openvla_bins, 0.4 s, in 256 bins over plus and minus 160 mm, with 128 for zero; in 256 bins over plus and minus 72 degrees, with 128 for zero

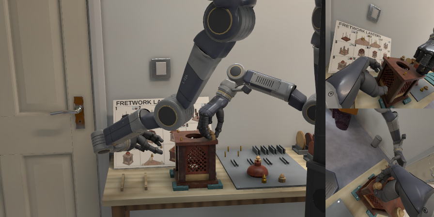R 176 94 1412, 3 98 21, -92 11 -38, 18, tips 15 30 124, 24 63 125, 5 62 125, -10 40 60, -21 40 54. L -14 138 1430, 87 43 23, 4 42 -91, 51, tips 15 -14 125, 24 -80 126, 6 -80 126, -10 -40 66, -21 -39 59. Base. Camera 581, -3 -98 -21

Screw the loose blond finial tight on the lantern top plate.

128 127 128 129 189 141 7 129 131 126 128 126 128 128 127 127 128 129 127 128 129 126 128 128 128 128 128 128 136 128 128 128 128 128 128 128 128 128 128 128 128 128 128 128 128 128 128
